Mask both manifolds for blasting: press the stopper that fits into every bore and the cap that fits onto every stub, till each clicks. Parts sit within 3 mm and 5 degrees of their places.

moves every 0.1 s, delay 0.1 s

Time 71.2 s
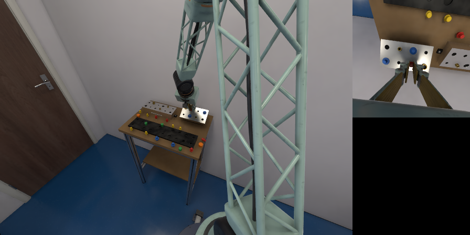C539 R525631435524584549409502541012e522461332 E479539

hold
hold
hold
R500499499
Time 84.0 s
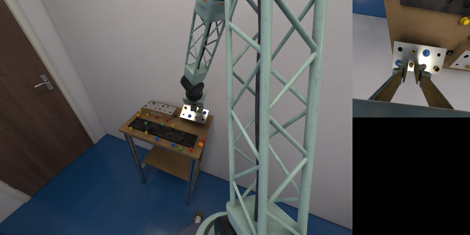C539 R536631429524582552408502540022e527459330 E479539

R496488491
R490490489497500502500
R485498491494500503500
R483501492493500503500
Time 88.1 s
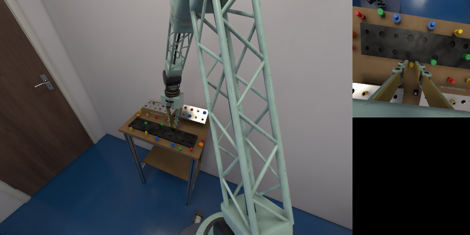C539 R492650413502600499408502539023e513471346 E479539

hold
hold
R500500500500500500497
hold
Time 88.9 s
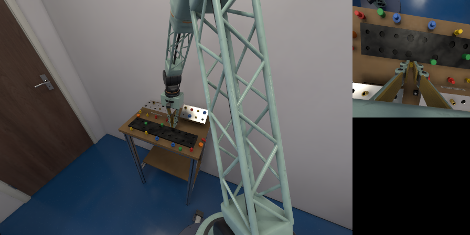C539 R492650413502600499408502539011e513471346 E479539

hold
hold
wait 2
R500492500501500500500
R501484500502500499500
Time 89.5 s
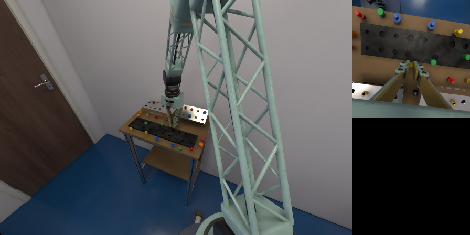C539 R492649413502600499408502539012e513470345 E479539

R505480503506500497500
R510483507510500495500
R514484509512500494500
R515487512514501493500
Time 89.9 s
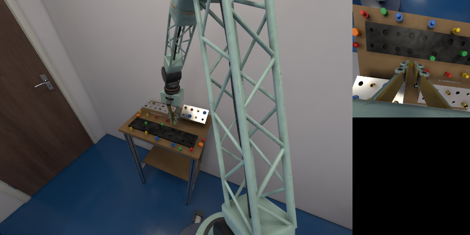C539 R495641415506599510408502539012e514464337 E479539

R514489511513501493500
R511490509512500494500
R511490508511500494500
R511492508510500494500
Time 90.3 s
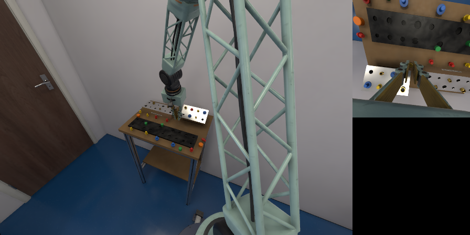C539 R501637420513595528408501540012e514461330 E479539

R511492509510500495500
R510492508510500495500
R510493508510501495500
R510497509510501495500
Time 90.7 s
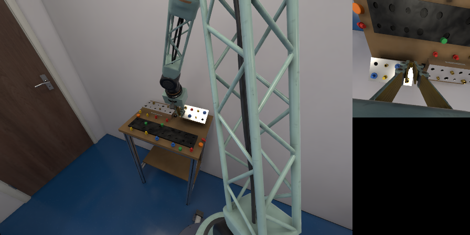C539 R506633423519589541408502540012e514460328 E479539

R508501510509500495500
R505506508507500496500
R502507506505500498500
hold
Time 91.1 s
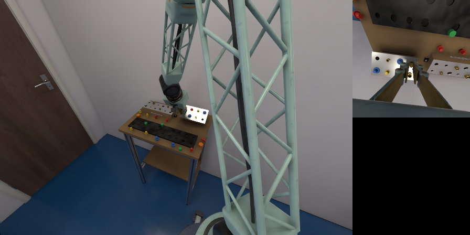C539 R509634427524583550409502540012e511462331 E479539

hold
hold
hold
R500501500
R500502501
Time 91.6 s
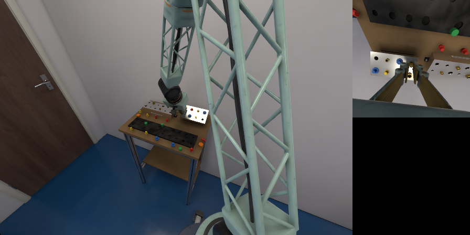C539 R509635427524582551408502540012e511462331 E479539

R501503501
R501504502
R501504502
R501504503500500499500
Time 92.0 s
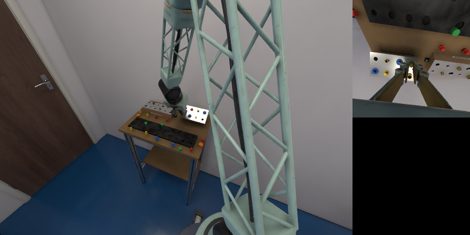C539 R509636428524582551409502540012e510463333 E479539

R501503502
R501503502
R501503502
hold
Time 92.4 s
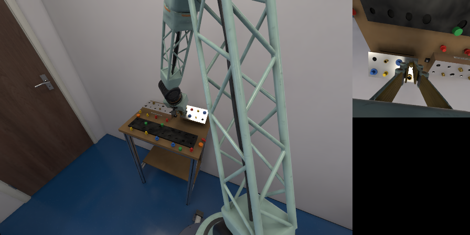C539 R509638429525582551409502540012e510465335 E479539

R500502501
hold
R500502501
hold
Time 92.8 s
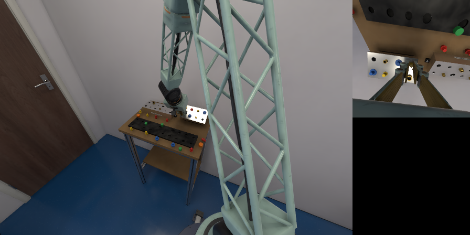C539 R509639429525582551409502541012e510465335 E479539

R501502501
hold
R501503502
hold
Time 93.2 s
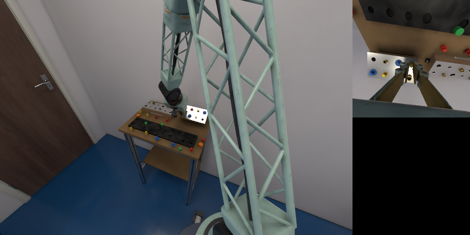C539 R509639429525582551409502540012e510465336 E479539

R501504502
hold
R502503502
R500500500
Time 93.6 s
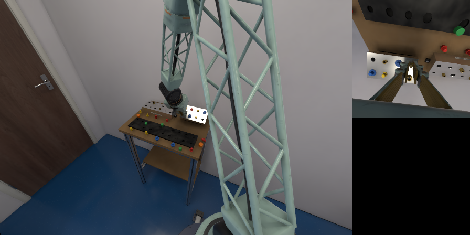C539 R509639429524582552408502540012e510465336 E479539

hold
R500500500501500500500
hold
hold
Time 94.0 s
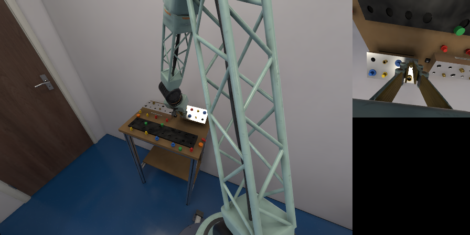C539 R509639429525582552409502540012e510465336 E479539

hold
hold
R500499500
hold
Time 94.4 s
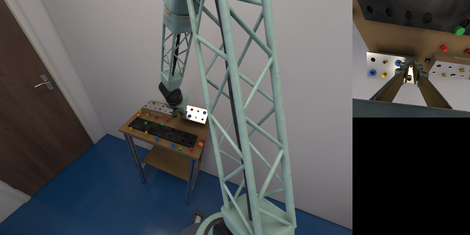C539 R509639429525582552409502540012e510465336 E479539

hold
hold
R500499499500500500514
R500499499499501500509
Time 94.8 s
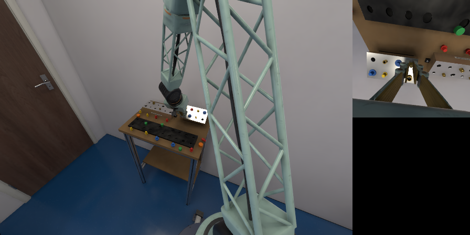C539 R509639429525582552409502540012e510465336 E479539

hold
R500500500500500500500
hold
hold
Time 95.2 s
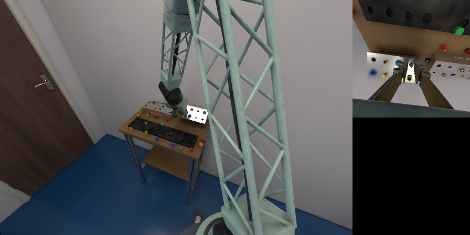C539 R509639429525582551409502541021e510465336 E479539

hold
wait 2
R498494496
R496488492498500501500
R492488492496500502500
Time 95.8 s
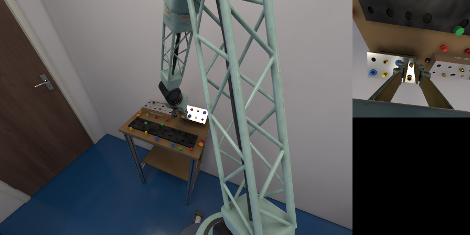C539 R509637428525582551409502541021e510463333 E479539

R489492497493500503500
R486495499492500503505
R486496501492500504500
R485498502492500504500
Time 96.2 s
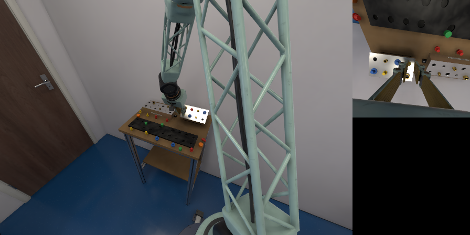C539 R504633426522588543409503541022e512461330 E479539

R486499502492500504500
R485500502492500504497
R484500503492499505500
R482501503491499505500
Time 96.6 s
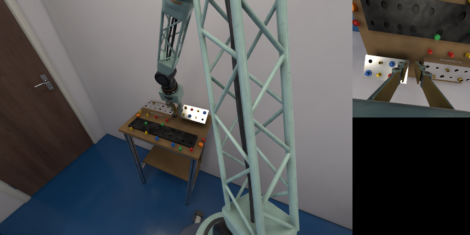C539 R497633427517593532409503541023e511463332 E479539

R481501503490500505500
R478507504488500506500
R474515505486500508500
R474520505486500508500
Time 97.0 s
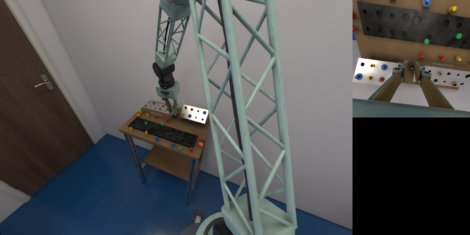C539 R488635429510598517408503540023e509468341 E479539

R479519503488499507500
R487516502492499506500
R494515501496500504500
R499510500498500502500
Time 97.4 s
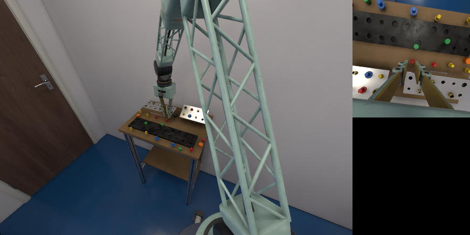C539 R480642430503600501408502539023e507476351 E479539

hold
hold
hold
R499504499
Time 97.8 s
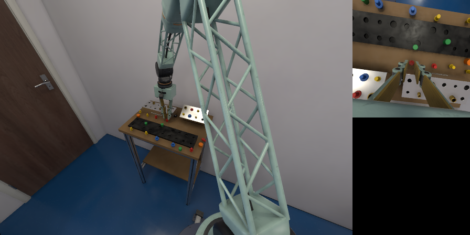C539 R480644430502600500408502539023e508476352 E479539

R499508499
R499510500
R499510500
R500508500
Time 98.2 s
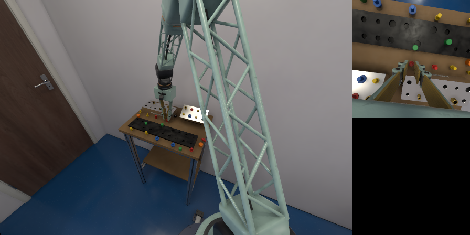C539 R480647430502600500408502539023e507478354 E479539

R500505500
R500503500
R499503500
hold
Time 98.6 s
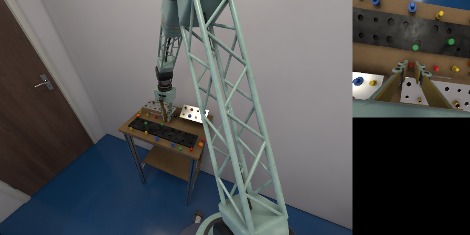C539 R480650430502600500408502539023e506479355 E479539

hold
R500500500500500500487
hold
hold
hold
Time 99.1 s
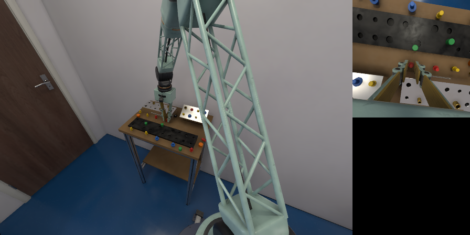C539 R479650430502600500408502539016e506479355 E479539

hold
hold
R500493501
R500485501
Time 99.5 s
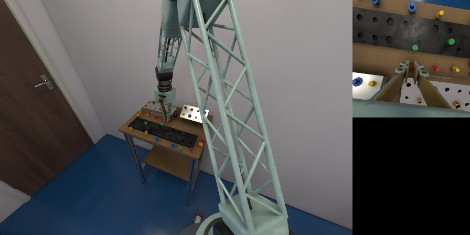C539 R479649430502600500408502539012e506479354 E479539

R500477499
R501473500
R504474508
R507478516500500500500
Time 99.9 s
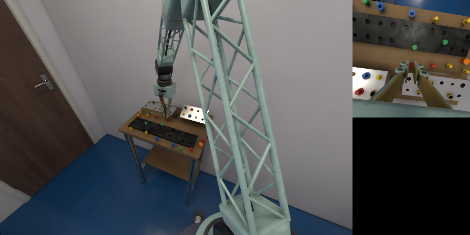C539 R480638431501600501408501539012e509474349 E479539

R510485523
R512491527501500499500
R511499524
R508503516
